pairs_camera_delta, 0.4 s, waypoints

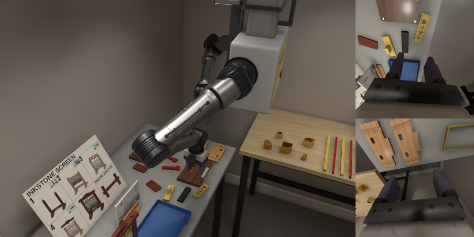R 132 3 1768, 0 85 53, -89 -24 38, 78. L 79 223 1430, 0 85 53, 85 28 -45, 49. Base. Camera 1114, 0 -85 -53

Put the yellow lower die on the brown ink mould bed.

R: position x=+18 y=+33 z=+25 rotation rx=+0.0 ry=-4.3 rz=-2.7 | L: position x=+23 y=+37 z=+27 rotation rx=+0.2 ry=+5.3 rz=+3.2 | base forward=+0 left=+0 turn_left=+0.0
